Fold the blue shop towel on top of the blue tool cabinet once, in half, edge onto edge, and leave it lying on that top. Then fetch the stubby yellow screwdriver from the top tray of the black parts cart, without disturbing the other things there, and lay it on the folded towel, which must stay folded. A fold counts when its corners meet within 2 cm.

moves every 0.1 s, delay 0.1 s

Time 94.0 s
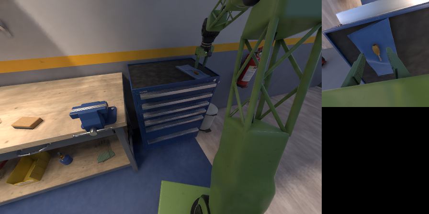C542 R576581447502599515405506471056e563484328 E508542

R498470471494517502515
R498471471494517502500
R497471472494516502509
R497477477495512501500
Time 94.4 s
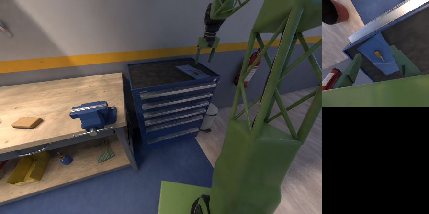C542 R574567435501600506400502496078e562480318 E508542

R498485484496509501500
R499492492
hold
hold
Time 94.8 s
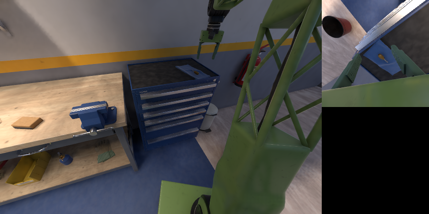C542 R573559427500600501401500510083e562478313 E508542

hold
hold
hold
hold
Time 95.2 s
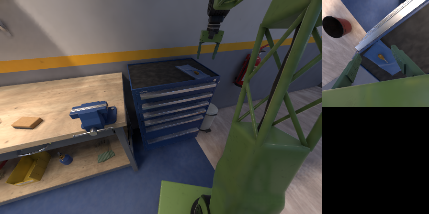C542 R573560427500600500400500510083e562478313 E508542

hold
hold
hold
hold
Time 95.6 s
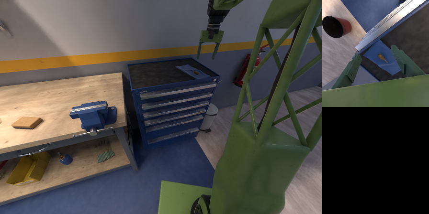C542 R573560427500600500400500510083e562478313 E508542

done
